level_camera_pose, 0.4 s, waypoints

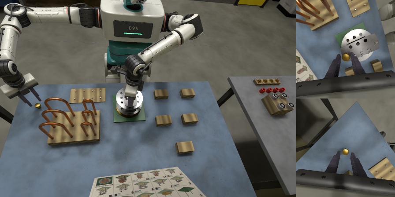R -500 802 437, -1 100 0, 67 0 74, 37. L 14 686 414, 0 100 -1, 14 0 99, 35. Base. Camera 872, 12 84 53, 99 -15 0
R375700359499600500567500574037 L504671353500600499514500599035 B500500500

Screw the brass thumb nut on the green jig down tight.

R375701359 L504671353500600500494500600012
